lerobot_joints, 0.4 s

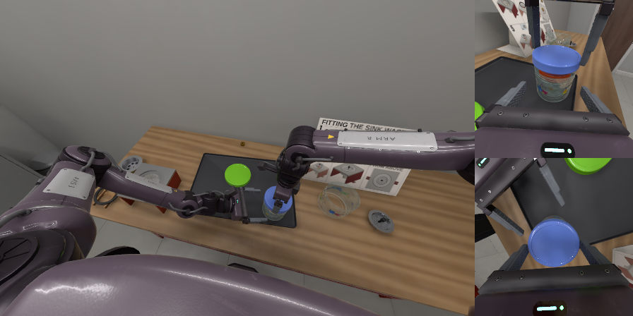R joints 100 24 -114 107 -68 3 -89, 425 -76 128, 0 0 -100, 98 -17 0, 105. L joints 64 47 -125 106 23 5 -125, 403 -14 72, 32 -88 -34, -94 -34 0, 110. Torso joints 826. Base. Camera 131 18 682, 62 14 -77, 22 -97 0
{"right_j1.pos": 100.0, "right_j2.pos": 24.4, "right_j3.pos": -114.3, "right_j4.pos": 106.5, "right_j5.pos": -68.2, "right_j6.pos": 2.9, "right_j7.pos": -89.3, "right_grip.pos": 96, "left_j1.pos": 64.2, "left_j2.pos": 47.0, "left_j3.pos": -125.0, "left_j4.pos": 106.5, "left_j5.pos": 23.4, "left_j6.pos": 5.3, "left_j7.pos": -125.0, "left_grip.pos": 100, "t1.pos": 826.5, "forward.pos": 0.0, "left.pos": 0.0, "turn_left.pos": 0.0}

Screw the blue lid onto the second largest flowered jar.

{"right_j1.pos": 100.0, "right_j2.pos": 24.4, "right_j3.pos": -114.3, "right_j4.pos": 106.5, "right_j5.pos": -68.2, "right_j6.pos": 2.9, "right_j7.pos": -89.3, "right_grip.pos": 87, "left_j1.pos": 63.3, "left_j2.pos": 44.7, "left_j3.pos": -124.1, "left_j4.pos": 104.8, "left_j5.pos": 23.4, "left_j6.pos": 4.4, "left_j7.pos": -124.5, "left_grip.pos": 100, "t1.pos": 826.5, "forward.pos": 0.0, "left.pos": 0.1, "turn_left.pos": 0.0}
